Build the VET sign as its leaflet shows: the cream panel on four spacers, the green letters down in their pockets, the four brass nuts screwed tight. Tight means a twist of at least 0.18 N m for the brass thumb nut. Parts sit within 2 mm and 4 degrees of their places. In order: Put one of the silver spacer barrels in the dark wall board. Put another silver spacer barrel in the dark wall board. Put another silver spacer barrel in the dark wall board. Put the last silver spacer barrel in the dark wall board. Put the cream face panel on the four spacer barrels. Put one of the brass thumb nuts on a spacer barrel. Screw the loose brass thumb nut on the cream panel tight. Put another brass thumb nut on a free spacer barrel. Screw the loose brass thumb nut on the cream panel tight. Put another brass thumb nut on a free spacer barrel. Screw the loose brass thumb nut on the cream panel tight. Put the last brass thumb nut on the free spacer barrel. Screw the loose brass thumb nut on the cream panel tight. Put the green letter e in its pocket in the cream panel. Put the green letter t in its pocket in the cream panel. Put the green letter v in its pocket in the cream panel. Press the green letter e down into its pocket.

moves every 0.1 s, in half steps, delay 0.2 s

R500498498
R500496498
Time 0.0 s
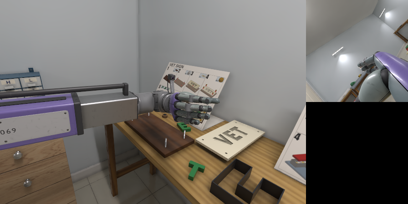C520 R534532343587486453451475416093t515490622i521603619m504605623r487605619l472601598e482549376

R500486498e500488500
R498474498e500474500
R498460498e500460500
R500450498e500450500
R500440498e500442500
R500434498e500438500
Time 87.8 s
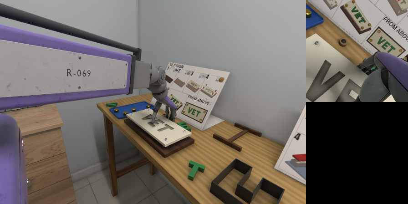C520 R508583415480598491575521562083t515499623i521598621m504597623r488597620l473589604e488523377

Rt500496499m500504500l499507497
R500498498t500501500i501500500r500503499
Rt500503501m500498500r500501499
Ri500498501
Ri500498501r500498500
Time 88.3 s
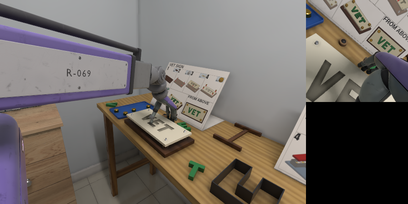C520 R508583415480598491575521562093t515492622i521603619m504603623r488605619l472599600e488523377

hold
Rr500498500
hold
R500490498
R502474498
R501462496
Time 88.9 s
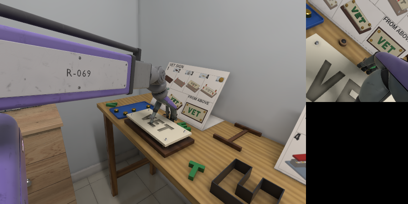C520 R508582415480598491575521562093t515493622i521601620m504602623r488602619l472599600e488523377

R501458496
R502466498
hold
hold
R500498498
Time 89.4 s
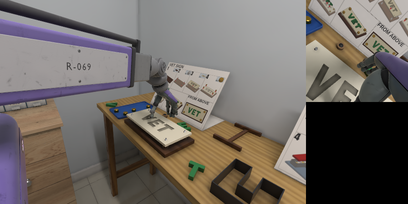C520 R508575415480598491575521562093t515493622i521601620m504602623r488602619l472599600e488517376

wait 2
Rr500499501
Rt500499500i501501500m501501500r500483502l500494503
Rt500498500i502502500m501502500r500453493l502471506
Rt500497500i502503499m502503500r502439473l507446493
Rr504449462l509442472
Rr503474469l506463468
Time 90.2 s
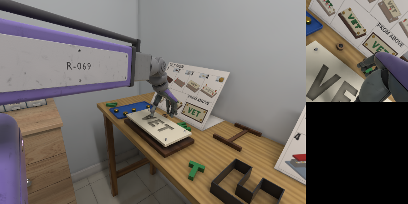C520 R508575415480598491575521562093t515492622i523602620m505603623r487571619l473583606e488517376

Rl504485478
Rl502497490
R498496500502498498500t500502500i500498501m500498500r500498494l502498495
R487492515509496494500t500505500i500495502m500495500
R472488532518494488500t500508500i500492503m500492500
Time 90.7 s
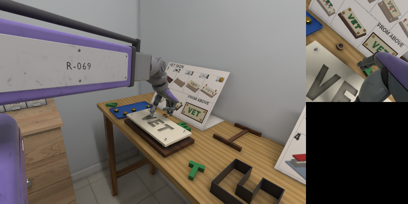C520 R508575415481598491575520562093t515490622i523604619m506605623r491533583l481533574e488517376

R456486554525490483500t500510500i500491503m500490500
R443484571528486478500t500510499i500490502m500489499
R431490583528484478500t500510500i500490502m500489500
R426496590522482479500t500510500i500489501m500489500
R428506588515482483500t500510500i500489500m500489500
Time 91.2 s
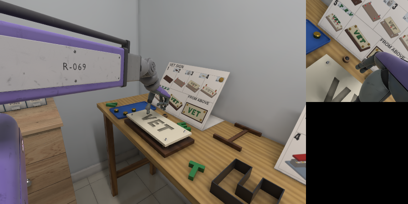C520 R499572428494600507571500570074t515503622i523591622m506592623r491531579l482532571e474519379

R433510585508484488500i500490500m500489500
R434518580500484492500t500506500i500491500m500495500
R438522578493484495500t500505500i500496500m500495500
R438528576488484500500t500506500i500497500m500496500
R443530571484486503500t500500499i500496499m500496499r500500498
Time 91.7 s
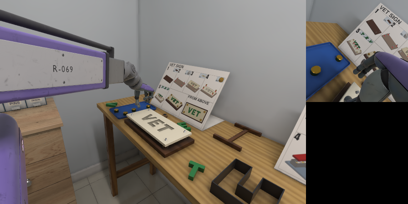C520 R482575449504599514560487579047t515515622i523576623m506578623r491531579l482532571e461525396

R451528561483488505500t501512497i500490499m500490498r501499496l501500498
R462522546485490505500t500498500i501500500m500499500r500500499l500501500
R478510525491494504500t499500501l500500501
R491502508t499498501i500504501m500503501
Ri500502500m500502500
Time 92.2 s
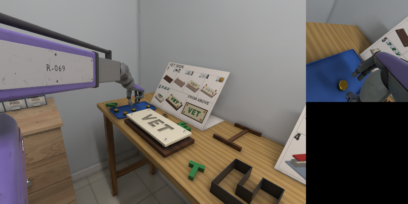C520 R470582464501600500551499586037t515520622i524572623m506572622r491531578l482532570e456527413

hold
Rm500501500
R502508498
R502528498
R502540500
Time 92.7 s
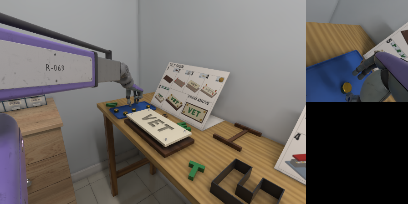C520 R470583464500600500551500586038t515521622i524574623m506574623r491532579l482532570e456528414

R502542500
R502528500
R502514498
R500502498
hold
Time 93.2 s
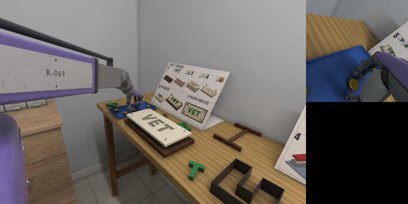C520 R470591464500600500551500586038t515521622i524574623m506574623r491532579l482532570e456535414

Rt500503500i500498500m500497500
Rt500505500i500496500m500496500
Rm500496500
Rt500504500i500496500m500496500
Rt500503500i500496500m500496500
Rt500503500i500496500m500496500
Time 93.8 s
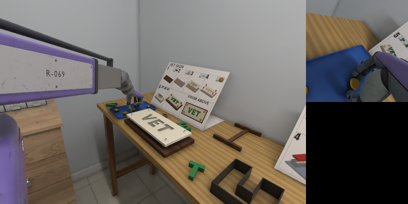C520 R470591464500600500551500586030t515525622i524570623m506570623r491532579l482532570e456535414

Rt500504500i500496500m500496500
Ri500496500m500496500
Rt500504500i500496500m500495500
Rt500499500m500501500
Rt500506499m500498499r500499498l501500500
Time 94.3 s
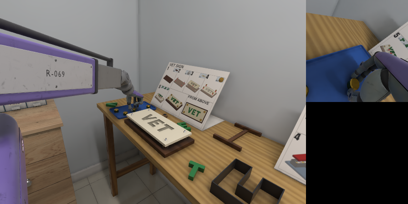C520 R470591464500600500551500586021t515529622i524565623m506565623r491532579l482532570e456535414

Rt501512496i499496499m500495498r501499496l501500497
Rt501514495i499495498m500493497l502499496
Rt501510497i499496499m500495498r500499496
Rt501510497i499494499m500493498r500499496l502499496
R502494498r500499496l501499496
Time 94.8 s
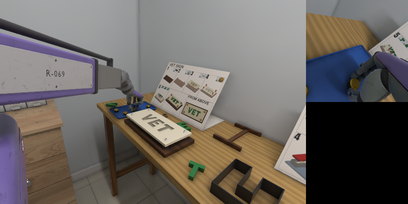C520 R470591464500600500551500586018t515531621i524564623m506565623r492531576l483531567e456535414

R502482498r500499496l501499496
R500470498r500499496l501499496
R500462498r500499496
R500464498
R502476498r500499496l500501498
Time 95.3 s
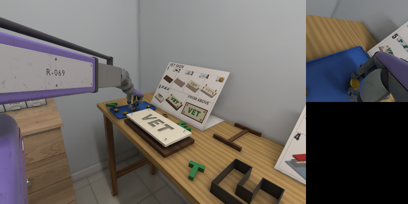C520 R470588464500600500551500586018t516530622i524564623m507564623r492529571l484530561e456531414

hold
Rt501513496i499493498m499493497r500499496
Rt501514495m499492497r500500497l500501499
Rt501515495i499493498r500500497
R506492491500492500500m500492497
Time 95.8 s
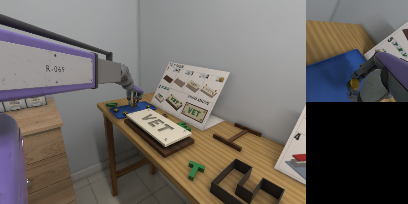C520 R470584464500600500551500586018t515530622i524563623m506564623r492528566l483530558e456529414

R518484476500480500500r500501498
R534474457500464500500r500501498
R552464435500446500500
R567460417500430502500
R576458409500420502500
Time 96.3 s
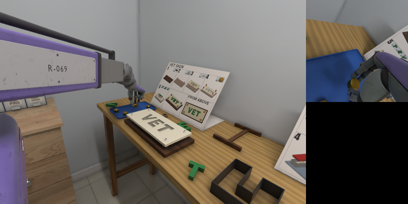C520 R474581459500600500536500593018t515531622i524563623m506564623r492529565l483531557e466525405

R579460407500416502500
R579464407500414502500
R577472407500414502500
R576478411500414502500
R573484414498418500500
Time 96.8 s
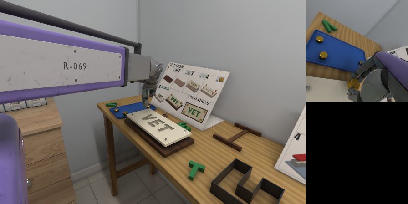C520 R493572437500600500470500595018t515531622i524563623m506564623r492529564l483531557e497518388

R571488419498422500500
R568494421498424500500
R568498423496422501500
R568504423496422501500
R569508425496424501500
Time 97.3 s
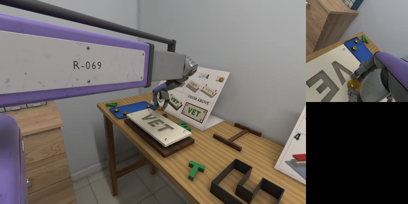C520 R511570416500600502413500550018t515531622i524563623m506564623r492529564l483531557e522517385

R567512426496424501500
R565514428496426501500
R557516436496434501500
R545514450498448500500
R528510466498466498500
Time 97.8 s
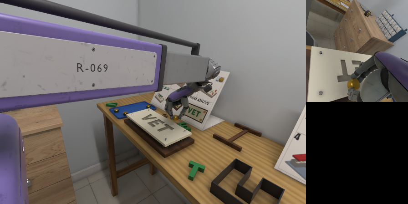C520 R527573399499600501400499491018t515531622i524563623m506564623r492529564l483531557e538520386

R515504483498484498500
hold
hold
hold
R502502487498500498500
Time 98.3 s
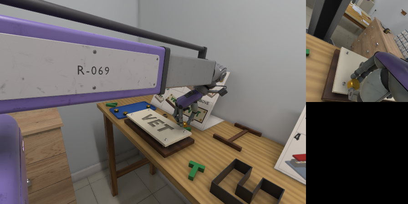C520 R531575395499600500403499475018t515531622i524563623m506564623r492529564l483531557e540521387

R502506477
R504510477
R503510483
R502512491
R499510494
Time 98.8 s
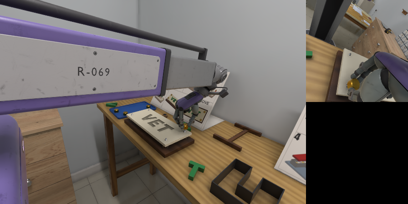C520 R531577392500600499403500475018t515531622i524563623m506564623r492529564l483531557e540523384

R499506496
hold
hold
hold
R500498498500524498500t502516495i498492498m500490496r499500498
